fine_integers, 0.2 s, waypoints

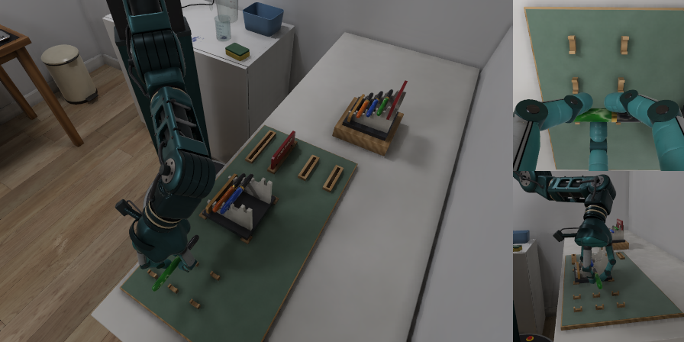R 631 -68 936, 0 0 -100, -17 98 0, 17, tips 0 -16 152, 14 8 151, -16 9 153. Base. Camera 922 6 1526, -60 20 -77, 32 95 0
63068,-6847,93581,2744,-31265,57,1724,0,-1593,15183,1382,798,15117,-1634,943,15263,0,0,0

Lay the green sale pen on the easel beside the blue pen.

63015,-6814,95600,2741,-31260,56,1489,0,-1591,15084,1431,797,15068,-1231,742,15061,0,0,1
